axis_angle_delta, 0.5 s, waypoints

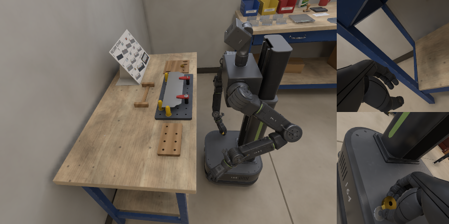R 59 -176 264, 0 -1 -100, -57 82 0, 22, tips 12 22 104, 20 55 105, 5 57 105, -8 36 47, -18 35 43. L 193 423 564, 15 9 -99, -85 -50 -17, 22, tips 13 -22 104, 20 -57 105, 5 -57 105, -8 -34 55, -18 -33 50. Base. Camera 273 950 1593, 17 -72 -68, -99 -13 -11

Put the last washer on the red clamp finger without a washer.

right position: 0.4 -0.9 0.0; rotation: -0.68 -0.65 -0.34 0.1; gripper: 0.7; thumb: 0.1 1.3 -0.3; index: -0.1 -0.6 -0.2; middle: 0.0 -0.7 -0.3; ring: 0.0 -0.1 0.0; little: 0.0 0.0 0.0
left position: 0.0 0.0 0.0; rotation: 0.92 0.40 -0.02 0.1; gripper: 2.2; thumb: 0.0 0.0 0.0; index: 0.0 0.1 0.0; middle: 0.0 0.0 0.0; ring: 0.0 0.0 0.0; little: 0.0 0.0 -0.1
base: 0.0 0.0 0.0
